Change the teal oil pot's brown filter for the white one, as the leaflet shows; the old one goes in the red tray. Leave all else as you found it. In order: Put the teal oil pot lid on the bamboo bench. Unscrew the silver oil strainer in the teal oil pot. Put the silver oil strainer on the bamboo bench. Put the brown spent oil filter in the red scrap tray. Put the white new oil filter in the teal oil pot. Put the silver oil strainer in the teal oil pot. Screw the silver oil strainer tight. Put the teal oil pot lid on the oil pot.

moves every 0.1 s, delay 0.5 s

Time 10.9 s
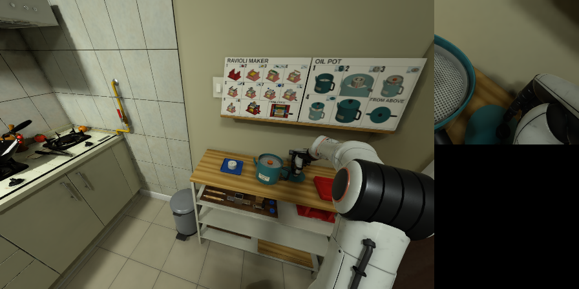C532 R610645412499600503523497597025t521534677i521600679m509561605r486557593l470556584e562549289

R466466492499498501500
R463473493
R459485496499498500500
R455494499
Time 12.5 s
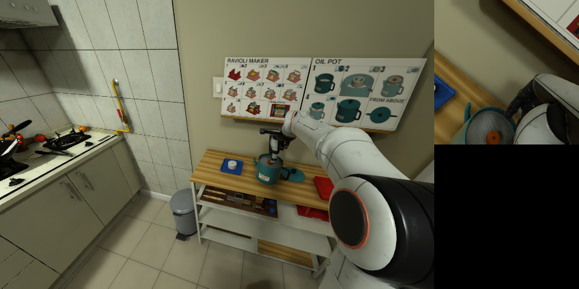C532 R571616409500600503518497598037t522526677i521607678m509562606r486557593l470556584e547541273

Rt480557458i508517486r495604481l475601500
Rt486522483i504508491l494563476
Rt499497503i498490510m500499500r500512489l501518487
Rt499478515i488449534m499449525r501473517l503496503
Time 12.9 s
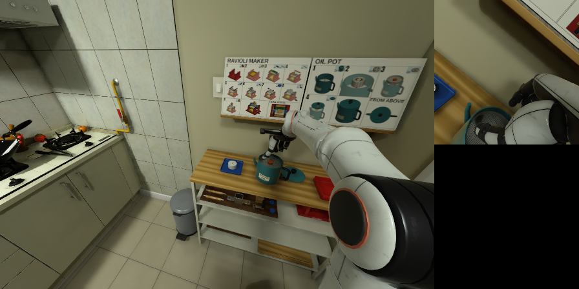C532 R571616409500600503518497598035t579560668i523656671m507577653r485558625l474554597e547541273

Rt485460519i486399540m500379509r506399519l509447522
Rt467444510i492393523m503367458r510363472l521398498
Rt456440494i500421502m504410435r509395433l523401456
Rr505459433l508442439
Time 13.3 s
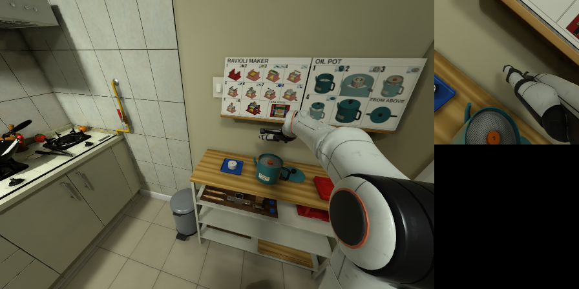C532 R571616409500600503518497598039t583646606i537700642m506711652r475699646l441668627e547541273

Rt480476492i501488497m501495485l506486459
Ri500495499m500499491r500500490l504500487
R499501499499500500500t496498498i500496499m500500493l502501496
R492505501496500501500t497499499i500497499
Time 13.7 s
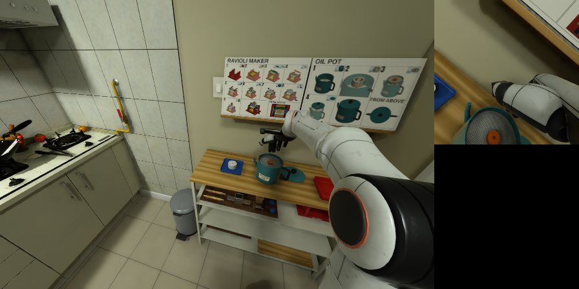C532 R571616409500600503518497598000t559598625i523593682m507574642r483574644l461587640e547541273

R484510504492500502500t498499499
R480513506489500502500
R481515503489500502500
R493515484493500501500
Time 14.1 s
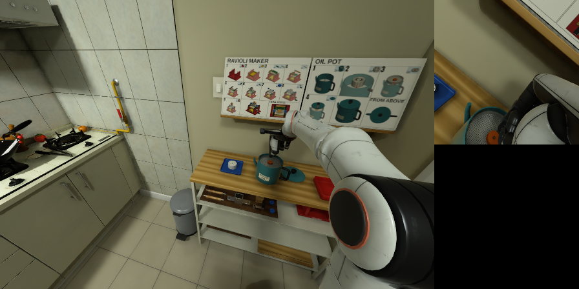C532 R571616409500600503518497598000t532564615i524570677m509562609r486557595l467554586e547541273

R510513466
R528506468
R540504485
R540503509
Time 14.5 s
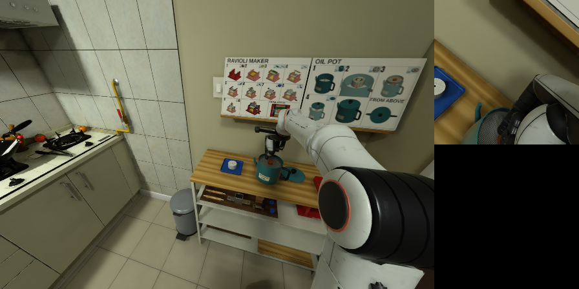C532 R564621410497599490518510598000t530563614i524568677m509562606r486557594l469555584e547544282

R533502528
R513502539i499505502
R491502540i499506502
R471503529i499507502
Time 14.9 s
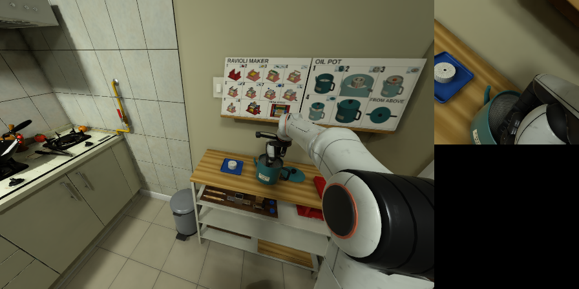C532 R570626400497599487518514597000t530563614i525565676m509562606r486557594l469555584e548541276

R460503513
R460502491
R467502473501500500500i499507503
R487502460i499508503
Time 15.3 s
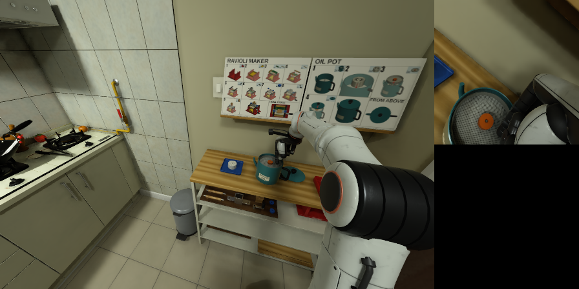C532 R579626412496599485518515597000t530563614i525564676m509562606r486557594l469555584e553548290

R506503457i498509503
R527503468i498509503
R541504486
R542504509
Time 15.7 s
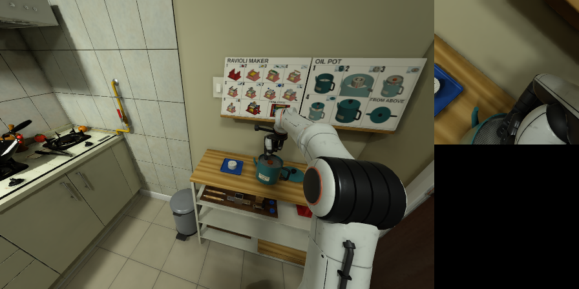C532 R564626414497599486518515597000t530562614i525564676m509562606r486557594l469555584e548545286

R533504528
R513504539
R493504541
R473504530
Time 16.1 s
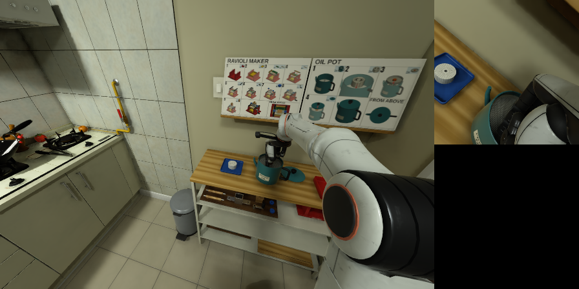C532 R570625400497599487518513597000t530563614i525566676m509562606r486557594l469555584e549541276

R460503514
R459503490i498511503
R467504471i498512503
R488504459i498511503
